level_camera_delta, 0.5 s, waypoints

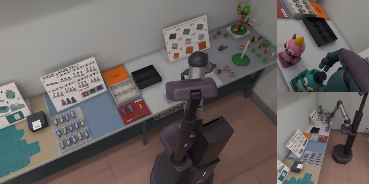R 303 1381 1085, 0 100 1, -83 -1 56, 42, tips 15 18 125, 24 75 125, 6 76 125, -10 41 62, -21 39 57. Base. Camera 1526, -4 81 58, 100 5 0

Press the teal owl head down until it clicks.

R500484500500500500501t500499500m500500500r500500504l500500503 B500500500
